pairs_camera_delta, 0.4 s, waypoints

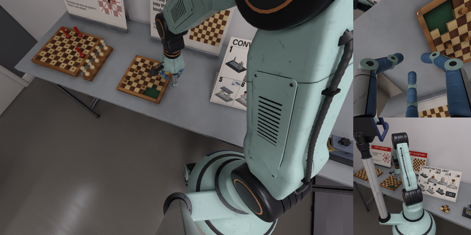R -18 -167 658, -2 37 93, -20 -91 36, 37, tips 0 -27 146, 23 13 146, -23 14 146. Base. Head -5 69. Camera 695, 0 -36 -93

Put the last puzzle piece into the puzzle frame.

position x=+159 y=+26 z=-43 rotation rx=-0.1 ry=-6.3 rz=-17.4 grip=-1 thumb thumb_x=+0 thumb_y=+0 thumb_z=+0 index index_x=+0 index_y=+0 index_z=+0 middle middle_x=+0 middle_y=+0 middle_z=+0 | base forward=+0 left=+0 turn_left=+0.0
